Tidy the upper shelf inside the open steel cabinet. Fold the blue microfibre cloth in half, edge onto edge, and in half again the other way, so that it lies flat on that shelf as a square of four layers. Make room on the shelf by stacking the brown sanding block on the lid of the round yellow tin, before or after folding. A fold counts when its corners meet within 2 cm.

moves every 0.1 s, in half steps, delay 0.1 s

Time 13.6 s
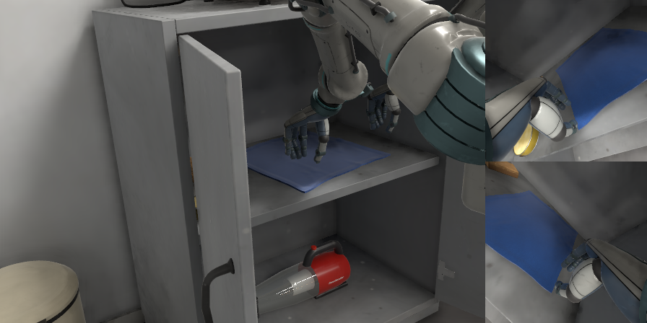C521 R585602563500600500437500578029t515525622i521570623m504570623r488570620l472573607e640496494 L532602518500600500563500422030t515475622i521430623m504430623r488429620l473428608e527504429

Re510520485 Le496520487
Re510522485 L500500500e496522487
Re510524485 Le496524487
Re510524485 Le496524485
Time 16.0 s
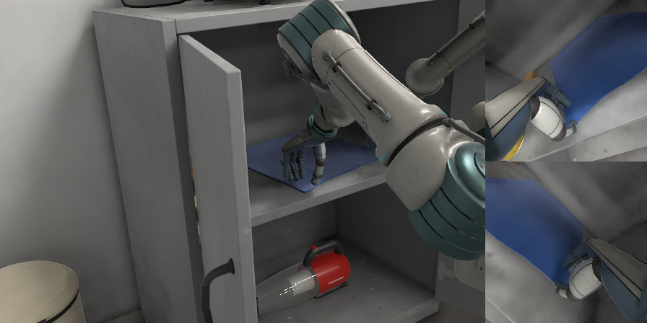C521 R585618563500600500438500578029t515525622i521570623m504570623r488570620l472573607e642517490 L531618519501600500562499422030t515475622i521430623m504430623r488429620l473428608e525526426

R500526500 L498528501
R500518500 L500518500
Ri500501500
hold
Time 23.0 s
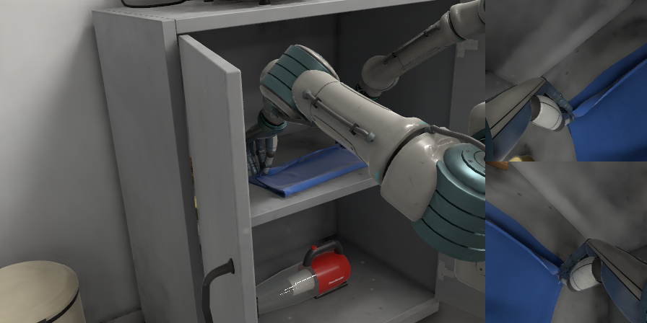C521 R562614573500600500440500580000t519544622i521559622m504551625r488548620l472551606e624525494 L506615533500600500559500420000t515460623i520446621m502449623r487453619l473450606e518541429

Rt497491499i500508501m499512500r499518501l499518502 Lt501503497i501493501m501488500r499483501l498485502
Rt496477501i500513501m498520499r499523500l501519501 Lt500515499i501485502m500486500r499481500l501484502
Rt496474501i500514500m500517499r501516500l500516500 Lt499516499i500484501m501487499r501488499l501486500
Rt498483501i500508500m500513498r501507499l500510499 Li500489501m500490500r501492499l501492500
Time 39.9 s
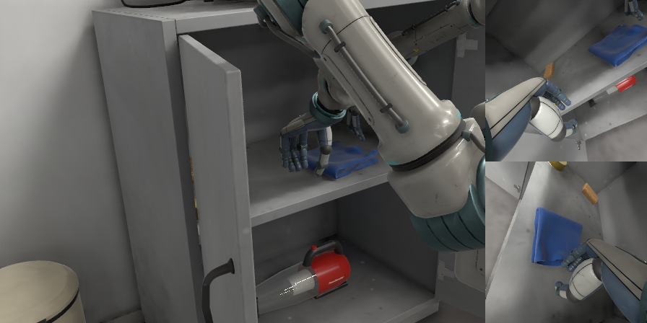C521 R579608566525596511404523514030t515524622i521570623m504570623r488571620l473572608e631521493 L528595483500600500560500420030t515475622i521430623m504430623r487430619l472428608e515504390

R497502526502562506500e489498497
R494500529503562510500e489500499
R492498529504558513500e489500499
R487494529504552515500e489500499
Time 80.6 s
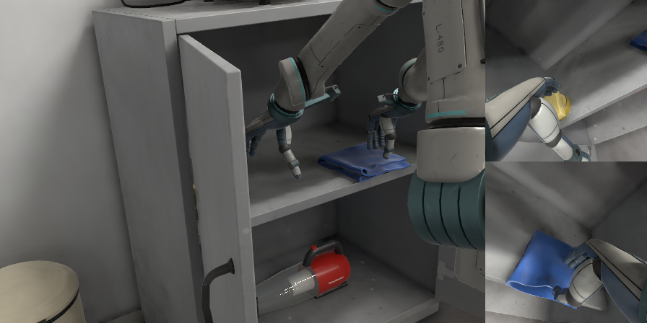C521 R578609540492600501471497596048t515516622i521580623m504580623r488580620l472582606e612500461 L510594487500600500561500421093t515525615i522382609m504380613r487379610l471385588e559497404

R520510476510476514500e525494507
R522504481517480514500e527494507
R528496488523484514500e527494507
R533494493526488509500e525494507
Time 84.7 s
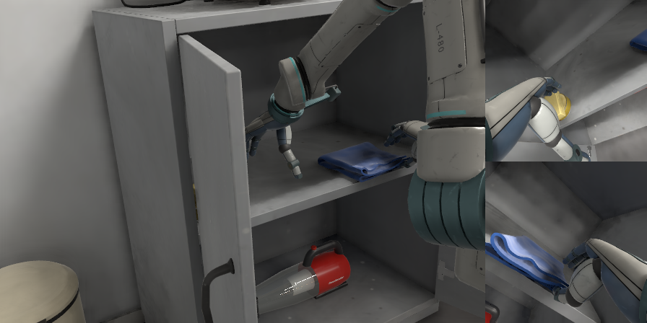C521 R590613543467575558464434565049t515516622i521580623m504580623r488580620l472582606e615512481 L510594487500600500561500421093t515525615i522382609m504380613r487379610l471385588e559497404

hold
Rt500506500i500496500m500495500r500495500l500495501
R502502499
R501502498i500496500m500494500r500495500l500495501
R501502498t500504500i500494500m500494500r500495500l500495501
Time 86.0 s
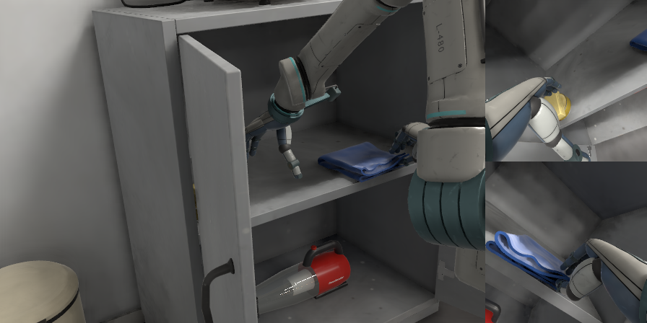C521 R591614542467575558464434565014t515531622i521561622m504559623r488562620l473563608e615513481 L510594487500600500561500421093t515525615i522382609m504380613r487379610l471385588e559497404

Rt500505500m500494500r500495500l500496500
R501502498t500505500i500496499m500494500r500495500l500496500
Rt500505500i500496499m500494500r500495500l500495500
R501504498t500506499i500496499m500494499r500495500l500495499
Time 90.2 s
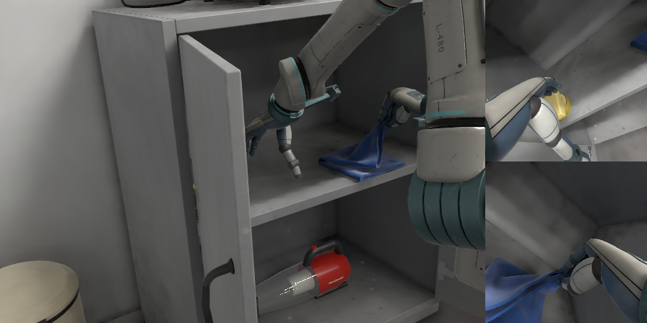C521 R584595553467575558464434566001t514536623i521552620m504551625r488548620l472550606e621502471 L510594487500600500561500421093t515525615i522382609m504380613r487379610l471385588e559497404

R486506481
R488508479
R488508479
R489506482
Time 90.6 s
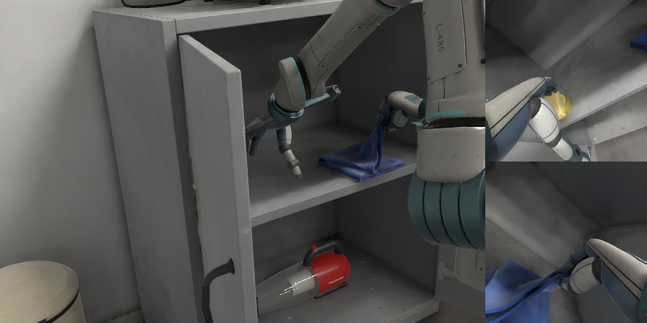C521 R581596549467575558464434565001t514536623i521552620m504551625r488548620l472550606e618502469 L510594487500600500561500421093t515525615i522382609m504380613r487379610l471385588e559497404

R493504490
hold
hold
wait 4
R507504496
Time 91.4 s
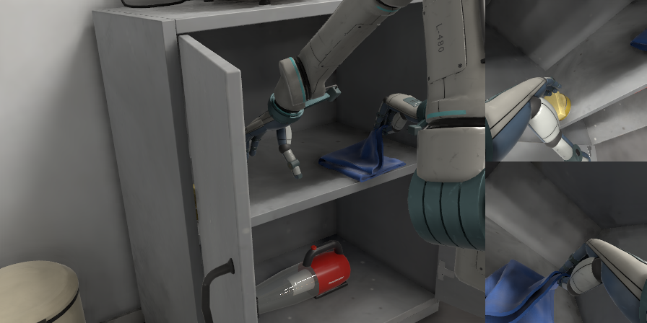C521 R580597547467575558464434565001t514536623i521552620m504551625r488548620l472550606e617502469 L510594487500600500561500421093t515525615i522382609m504380613r487379610l471385588e559497404

R514510492
R518512491
R519512493
R520512490
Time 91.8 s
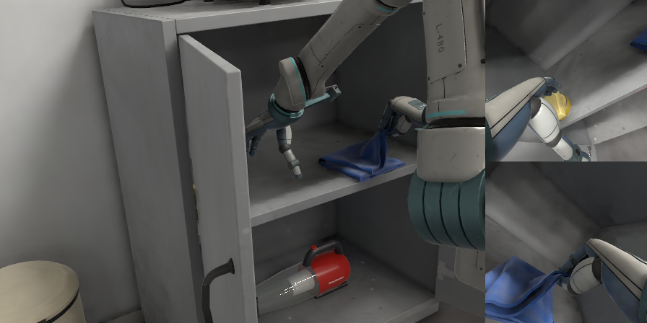C521 R583599546467575558464434565001t514536623i521552620m504551625r488548620l472550606e617502470 L510594487500600500561500421093t515525615i522382609m504380613r487379610l471385588e559497404

R519510493
R511506495
hold
hold
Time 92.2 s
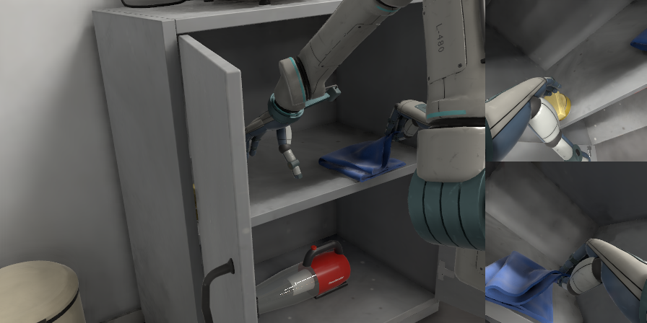C521 R586601544467575558464434565001t514536623i521552620m504551625r488548620l472550606e618503471 L510594487500600500561500421093t515525615i522382609m504380613r487379610l471385588e559497404

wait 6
R498490499
R493478498
R493472496
R493476496
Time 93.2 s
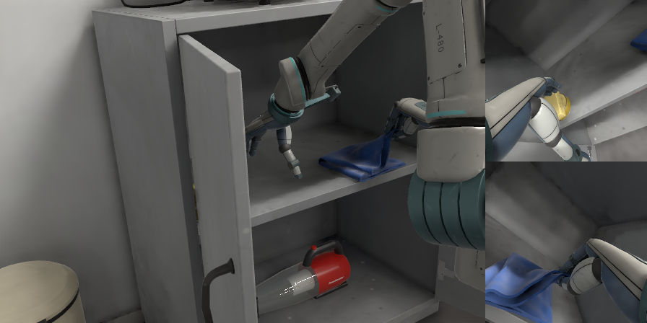C521 R585598544467575558464434565001t514536623i521552620m504551625r488548620l472550606e619501468 L510594487500600500561500421093t515525615i522382609m504380613r487379610l471385588e559497404

R492478494
R491480490
R490482488
R491484490
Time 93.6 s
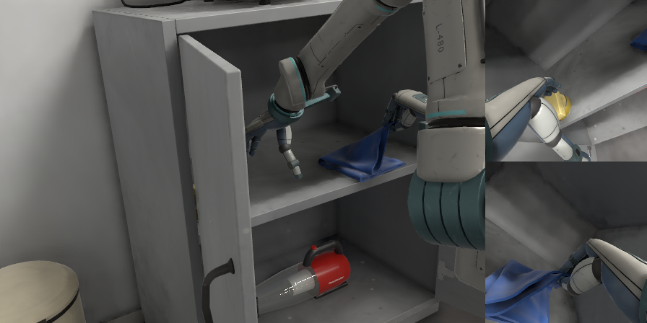C521 R584593543467575558464434566001t514536623i521552620m504551625r488548620l472550606e620498464 L510594487500600500561500421093t515525615i522382609m504380613r487379610l471385588e559497404

R494490495
R499496498
hold
R500500500
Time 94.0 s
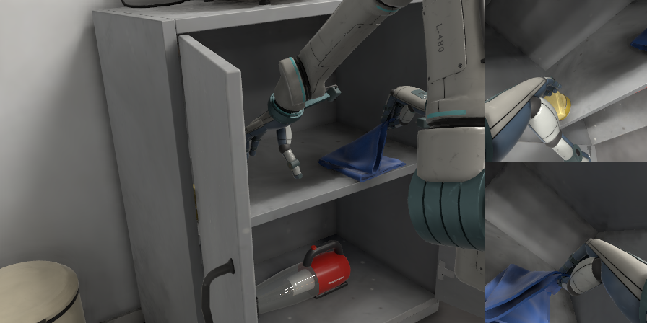C521 R583591541467575558464434566001t514536623i521552620m504551625r488548620l472550606e620497461 L510594487500600500561500421093t515525615i522382609m504380613r487379610l471385588e559497404

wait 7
R493498498
R484496494
R481496493e496498493
R482496495e496498495
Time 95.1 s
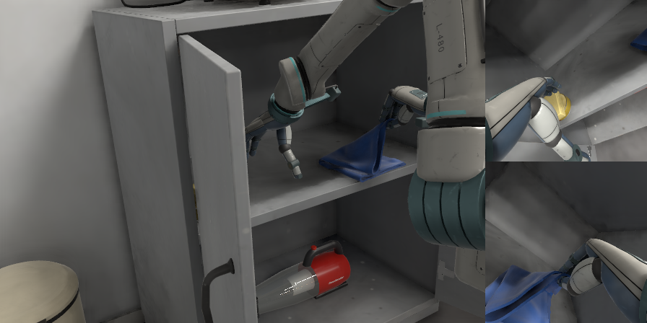C521 R581591541467575558464434566001t514536623i521552620m504551625r488548620l472550606e619497461 L510594487500600500561500421093t515525615i522382609m504380613r487379610l471385588e559497404

R482496495e496500493
R482496495e494500493
Re496500495
R498498499
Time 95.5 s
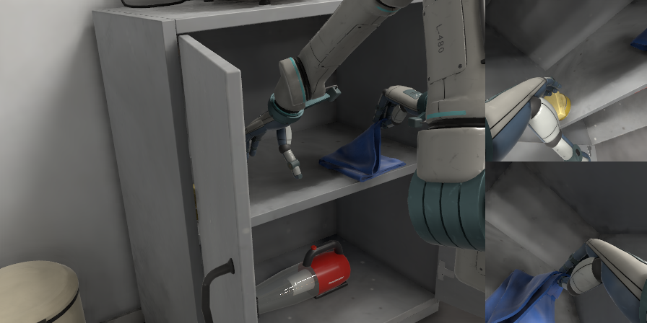C521 R577590540467575558464434566001t514536623i521552620m504551625r488548620l472550606e618497459 L510594487500600500561500421093t515525615i522382609m504380613r487379610l471385588e559497404

hold
hold
hold
hold
R498492501
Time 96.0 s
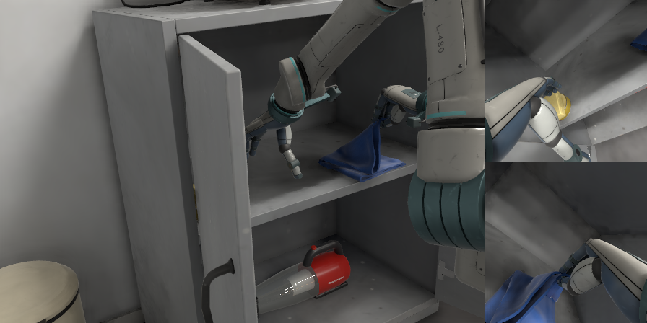C521 R577590539467575558464434566001t514536623i521552620m504551625r488548620l472550606e618497459 L510594487500600500561500421093t515525615i522382609m504380613r487379610l471385588e559497404

R496486499
R493482498
R493484496
R495490497
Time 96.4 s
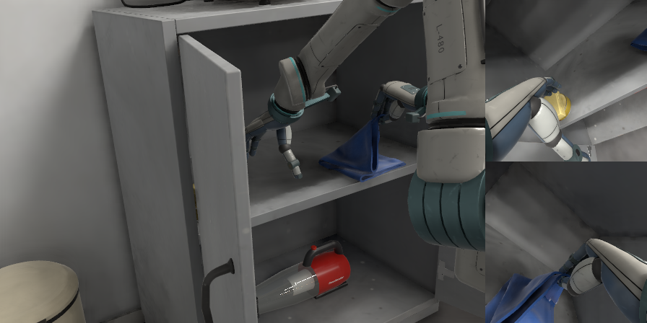C521 R575587539467575558464433565001t514536623i521552620m504551625r488548620l472550606e619496457 L510594487500600500561500421093t515525615i522382609m504380613r487379610l471385588e559497404

hold
hold
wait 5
Lt509495503i500498499m500499500
Lt539472506i502491495m500495499r500498499l499499500
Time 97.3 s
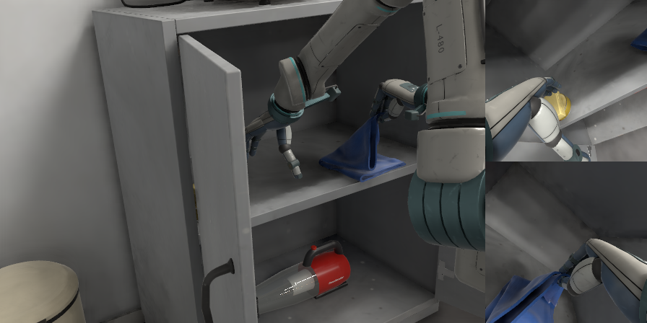C521 R575586539467575558464434566001t514536623i521552620m504551625r488548620l472550606e620495456 L510594487500600500561500421093t515525615i522381609m504380613r487379610l471385588e559497404

Lt560442495i504484489m500486495r498491494l497498498
Lt554417475i504485489m500478490r497487491l493497497
Lt518409459i503488489m501480488r496488491l492497496
Lt482425462i502493492r497489490l493499498
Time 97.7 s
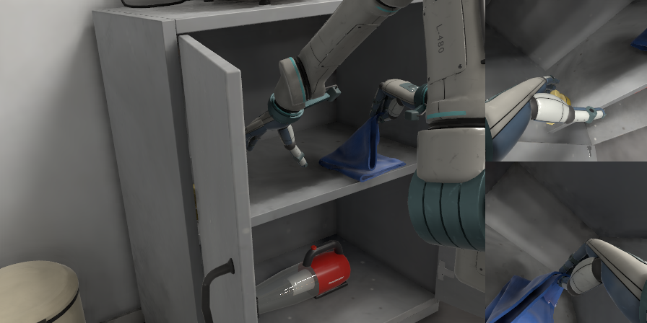C521 R575586539467575558464434566001t514536623i521552620m504551625r488548620l472550606e620495456 L510594487500600500561500421078t583456604i525365598m504361606r485369603l466383585e559497404

Lt481460478m500496496r498492492l496499498
Lt483485495i501501501m500501502
Lt490502509i502506507m500527519r500507507l499502502
Lt486511516i502517516m500581518r503556525l502523517
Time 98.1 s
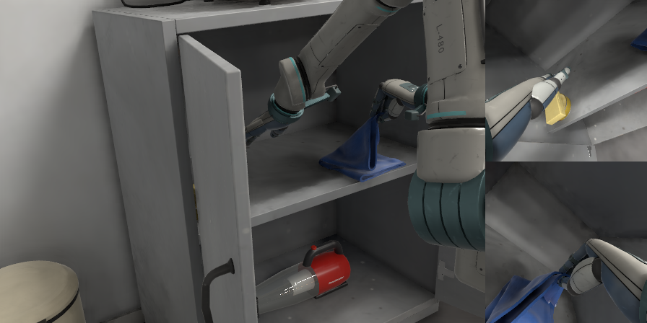C521 R575586539467575558464434566001t514536623i521552620m504551625r488548620l472550606e620495456 L510594487500600500561500421028t565400574i527360593m504354601r483359594l461381583e559497404

Lt480517517i502521517m501602487r507600503l511565515
Lt475516511i500522515m501582460r508597467l518581487
Lt483510504i500514508r506558450l516561467
Lt491503498m500511480l511526470
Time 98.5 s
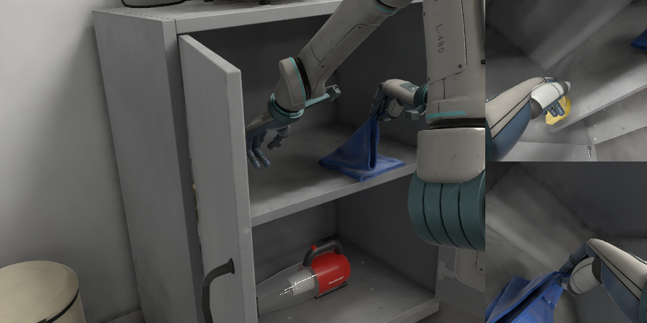C521 R575586539467575558464434566001t514536623i521552620m504551625r488548620l472550606e620495456 L510594487500600500561500421000t541415594i529382612m505458600r489456603l470445600e559497404

Lt498503500m500503491l505505487
Lt500503501m500502492l502501496
L502502501r500500499l502500497
L506506505500504500500r500500499
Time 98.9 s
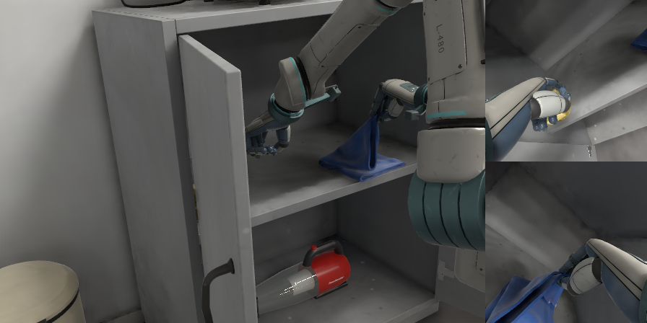C521 R575586539467575558464434566001t514536623i521552620m504551625r488548620l472550606e620495456 L510594487500600500561500421000t533421594i529389615m505470576r492474569l481470569e559497404

L513516509502508501500l501501497
L520526513505514503500
L530536516507518504500
L537540521509522504500l501500497
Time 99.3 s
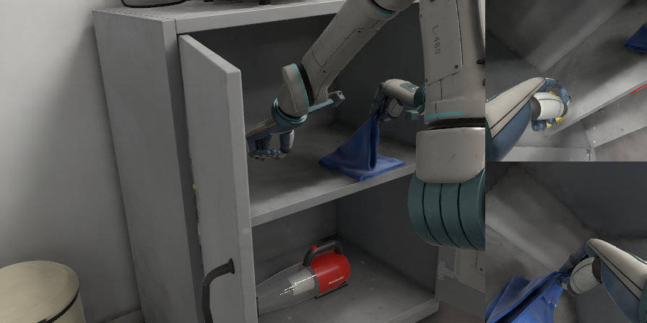C521 R575586539467575558464434566001t514536623i521552620m504551625r488548620l472550606e620495456 L513598489499600502554503416000t533422595i529389615m505471574r492474568l481471567e557498406

L548546522512526505500l501500498
L557548523514528506500l501500498
L567550522516530506500e469516523
L574548518519530507500e461518524
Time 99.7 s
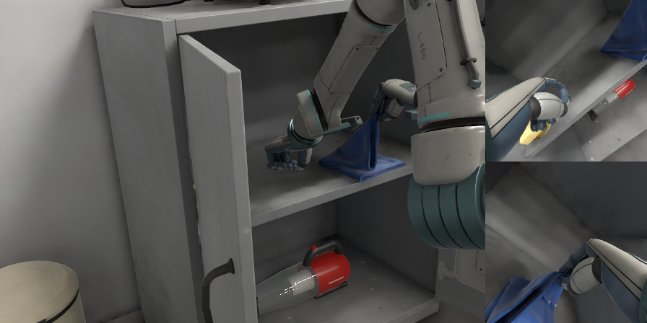C521 R575586539467575558464434566001t514536623i521552620m504551625r488548620l472550606e620495456 L522607494496599510540511409000t533422595i529389615m505471574r492474568l481471565e554500409

L577542515523528506500e461520524
L584536511526526505500e462524526
L587526506529524506500e460528526
R500498500 L584516501529520506500e459530524
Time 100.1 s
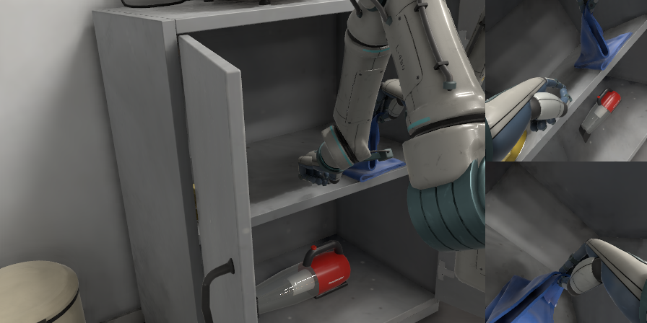C521 R575586539467575558464434566001t514536623i521552620m504551625r488548620l472550606e619495456 L539616498495596527519527406000t533422595i529389615m505471574r492474568l481471564e546504415

L577508494528514504500e461532524
L574500489528508504500e461534524
L565494486528504504500e465536525
L553488481526500503500e468534520
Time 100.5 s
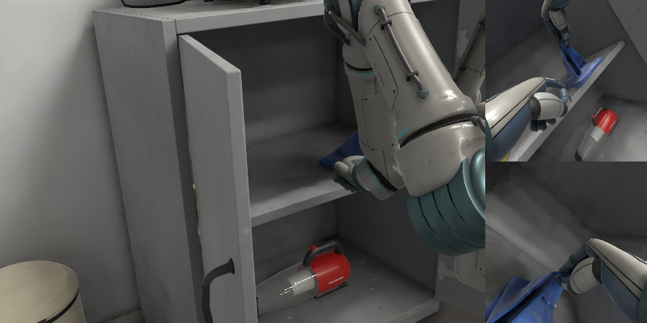C521 R575586539467575558464434566001t514536623i521552620m504551625r488548620l472550606e620495456 L557618497494588547507547412000t533422595i529389615m505471574r492474568l481471564e538511420

L543484477521496500500e470534517
R500500500 L535484477519492501500e471532517
L527484478515490500500e477532515
L520486476512490499500e481528512
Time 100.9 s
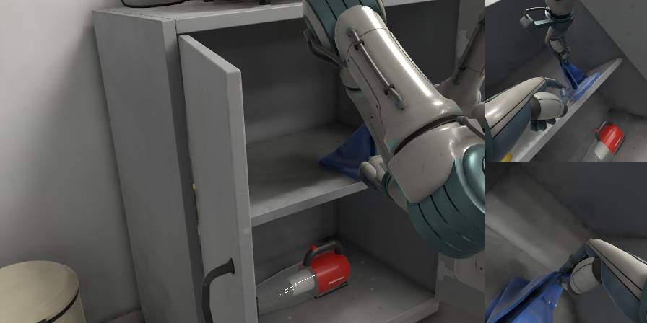C521 R575586539467575558464434566001t514536623i521552620m504551625r488548620l472550606e620495456 L567614492490578561509562422000t533422595i529389615m505471574r492474568l481471564e531519424

L512486478510490499500e484524511
L507490481506490500500e488520508
L504494486504492499500e491516507
L503496489502494499500e493512504
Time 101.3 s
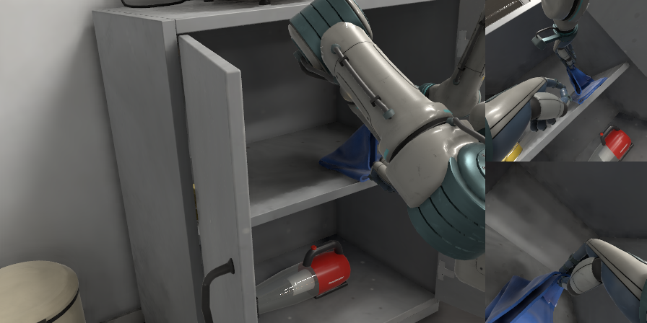C521 R575586539467575558464434566001t514536623i521552620m504551625r488548620l472550606e619495456 L569611488486575565515566426000t533422595i529389615m505471574r492474568l481471564e528523426

L500498494e496504501
L501500498e500504500
hold
hold
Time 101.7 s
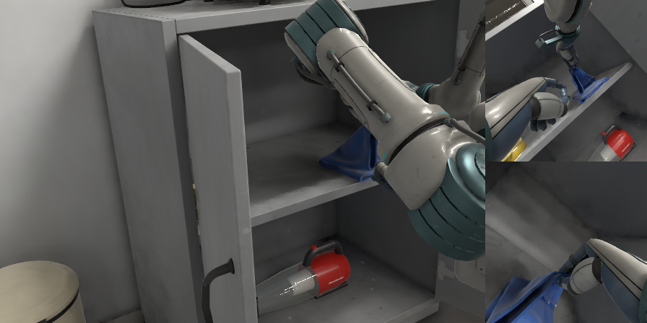C521 R575586539467575558464434566001t514536623i521552620m504551625r488548620l472550606e620495456 L570611487484574565517567427000t533422595i529389615m505471574r492474568l481471564e527524426

hold
L501502504502500499500
L504512520504502499500
L507524540506502500500
L511530553507504502500
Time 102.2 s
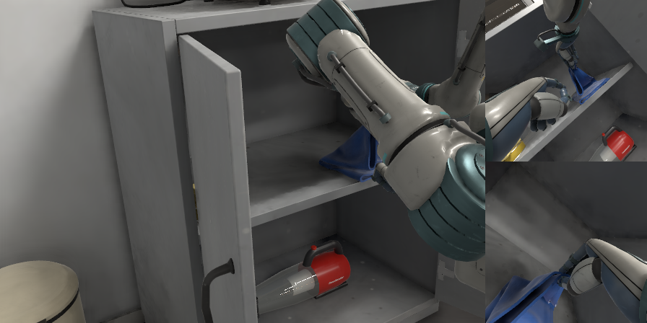C521 R575586539467575558464434566001t514536623i521552620m504551625r488548620l472550606e620495456 L570612488485574566517568428000t533422595i529389615m505471574r492474568l481471564e528526427

L512534557509504502500
L513534559511504501500e513552530
L515534558511506501500e496564524
L513534559509506502500e488568518
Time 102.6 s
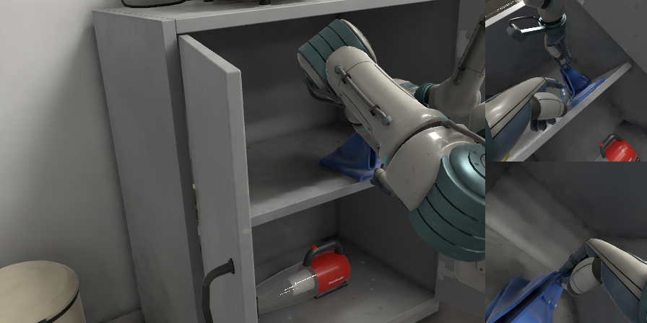C521 R575586539467575558464434566001t514536623i521552620m504551625r488548620l472550606e620495456 L573619501486569571514572433000t533422595i529389615m505471574r492474568l481471564e532535434

L510530555509504502500e485568513
L503522547e488552508
L496514538e490532503
L493508533502502499500
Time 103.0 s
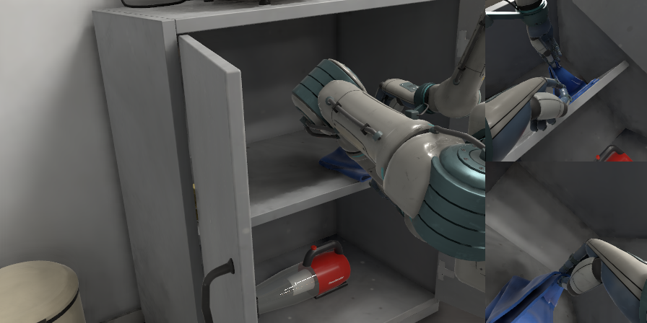C521 R575586539467575558464434566001t514536623i521552620m504551625r488548620l472550606e619495456 L575625513487565575511576436000t533422595i529389615m505471574r492474568l481471564e530550437

L490506532
L489506532
L488504531
L485504519
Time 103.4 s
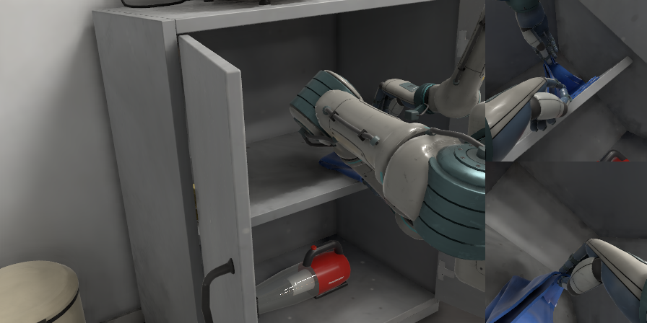C521 R575586539467575558464434566001t514536623i521552620m504551625r488548620l472550606e619495456 L572627521488564576511577437000t533422595i529389615m505471574r492474568l481471564e529553437

L483502507
L483498499
L486496494
L488496493
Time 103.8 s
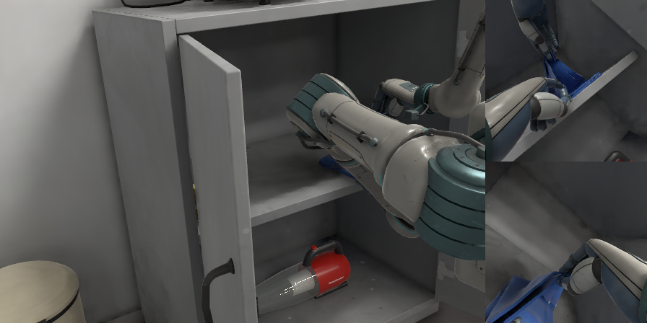C521 R575586539467575558464434566001t514536623i521552620m504551625r488548620l472550606e619495456 L569627522488564576511577437000t533422595i529389615m505471574r492474568l481471564e527552436

L486498494
L486498494
L488496493
L493496496
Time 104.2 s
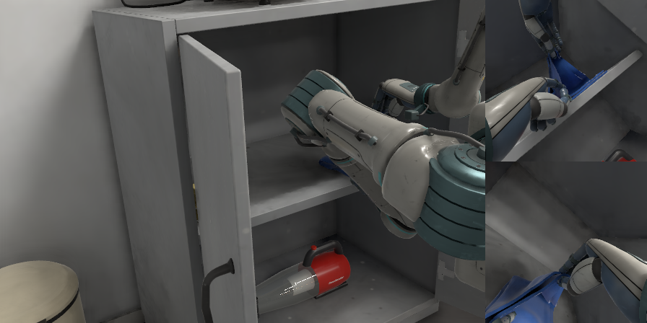C521 R575586539467575558464434566001t514536623i521552620m504551625r488548620l472550606e619495456 L567626521488564576511577437000t533422595i529389615m505471574r492474568l481471564e526551435

hold
hold
hold
R500508508 L501504502502500501500
R500518515 L501506502506500500500
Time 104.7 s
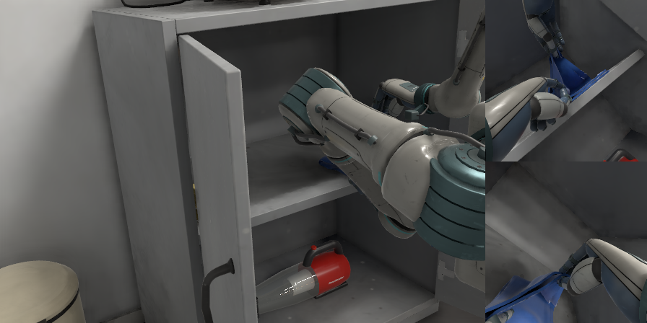C521 R575586539467575558464434565001t514536623i521552620m504551625r488548620l472550606e619495457 L566626520488564576511577437000t533422595i529389615m505471574r492474568l481471564e525551435

R503522518 L499506504506500500500
R504520515 L497506505506500500500
R504518515 L499506502506500500500
R507520517 L499506502504500501500
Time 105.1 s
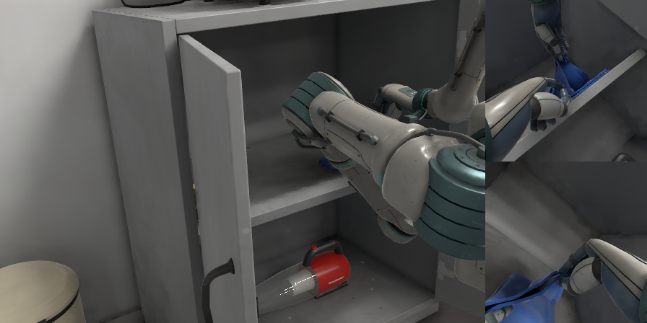C521 R576591543467575558464434565001t514536623i521552620m504551625r488548620l472550606e617498462 L565627521487560579510580441000t533422595i529389615m505471574r492474568l481471564e527553436

R511520516 L499504504504500501500
R512520513 L499504504504500501500
R512520511 L499504502504500501500
R513518511 L499504502504500501500
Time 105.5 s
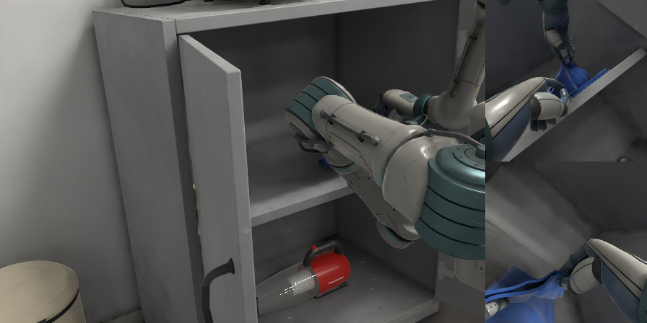C521 R578595546467575558464434565001t514536623i521552620m504551625r488548620l472550606e617500466 L565628522487558581510582443000t533422595i529389615m505471574r492474568l481471564e528554437

hold
R502502501
L500500500
hold
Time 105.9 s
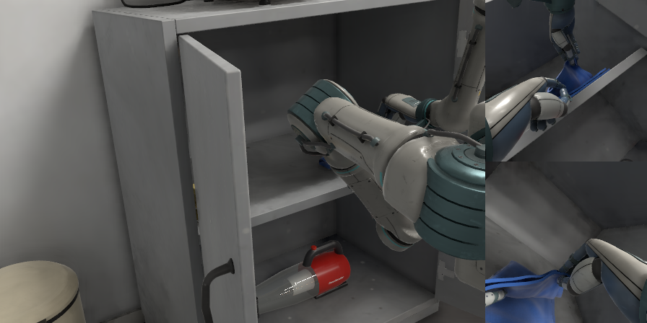C521 R579597547467575558464434565001t514536623i521552620m504551625r488548620l472550606e617502469 L565629522487556582510583445000t533422595i529389615m505471574r492474568l481471564e528555437

L501500502
R506498505 L504496505
R512496511 L508492506
R517494514 L510490507
R516494512 L511492509
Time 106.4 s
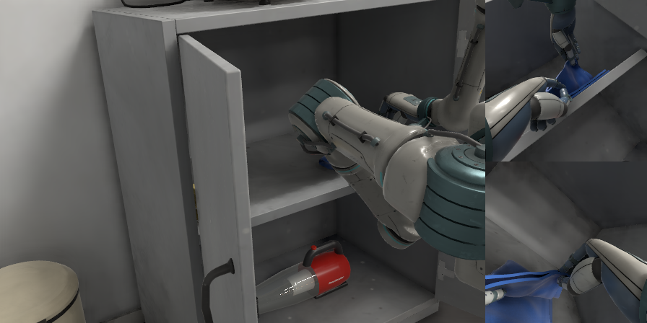C521 R581596549467575558464434566001t514536623i521552620m504551625r488548620l472550606e618502469 L566627523487556582510583445000t533422595i529389615m505471574r492474568l481471564e529555437

R514494513 L509494508
R512496513 L508494506
R512496511 L509494508
R511496509 L509496508
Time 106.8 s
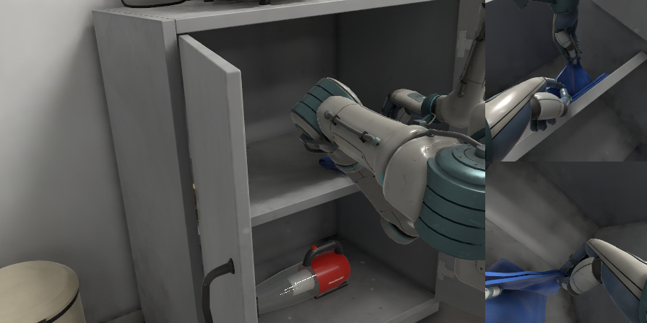C521 R584595551467575558464434566001t514536623i521552620m504551625r488548620l472550606e620501470 L568626525487556582510583445000t533422595i529389615m505471574r492474568l481471564e530555437

R509498508 L505498503
R503500503 L502498499
hold
hold
hold
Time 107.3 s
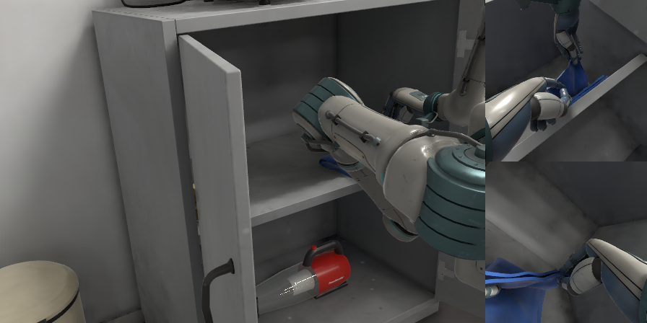C521 R585595552467575558464434566001t514536623i521552620m504551625r488548620l472550606e621502470 L569625525487556582510583445000t533422595i529389615m505471574r492474568l481471564e530555438

hold
R502506493 L498504499
R504510486 L494508495
R506514484 L494508493
R504516484 L496508493e496508499
R504518486 L496506495e496508499
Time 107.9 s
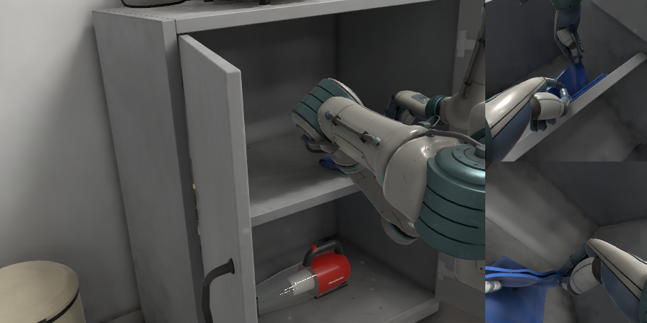C521 R586597550467575558464434565001t514536623i521552620m504551625r488548620l472550606e620502471 L568627525487556582510583445000t533422595i529389615m505471574r492474568l481471564e530555438

R507520488 L496506495e498502499
R507518490 L496504495e500500500
R508516491 L496504495e500500500
R505510494 Le500500500
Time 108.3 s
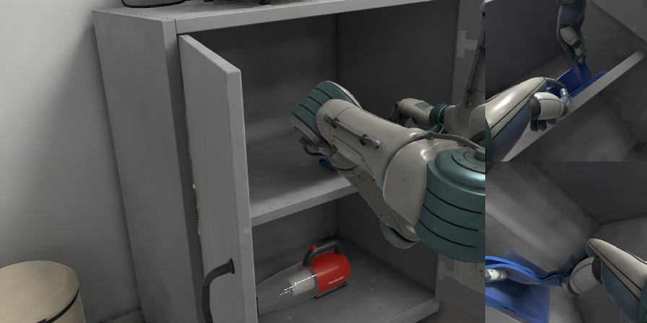C521 R587601547467575558464434565001t514536623i521552620m504551625r488548620l472550606e619504472 L567628523487556582510583445000t533422595i529389615m505471574r492474568l481471564e529556437

R501506498
hold
hold
hold
R502506499 L504500491e496506499
